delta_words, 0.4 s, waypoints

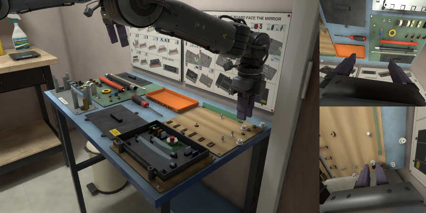R 249 334 659, 0 100 0, 78 0 62, 20. L -164 150 957, 16 98 10, -53 0 85, 94. Base. Camera 385, -1 41 91, 100 3 0

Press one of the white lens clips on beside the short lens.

R down 36 near 2 tipaway 0 open 1 L right 0
